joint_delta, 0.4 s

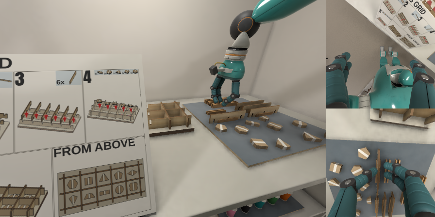R joints 86 119 -102 119 93 -55 41, 299 -518 104, 7 -3 -100, 90 -42 8, 13, tips 0 -16 146, 12 15 147, -12 14 146. L joints 119 65 -52 107 -54 116 -8, 338 154 454, 0 0 -100, 0 -100 0, 126, tips 0 75 145, 12 -74 147, -12 -74 147. Torso joints 464. Base. Head -46 25. Camera 171 -66 264, 63 -65 -42, -72 -70 0

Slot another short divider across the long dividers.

R470487474486481550550499t500501500i500500500m500500500 E500500
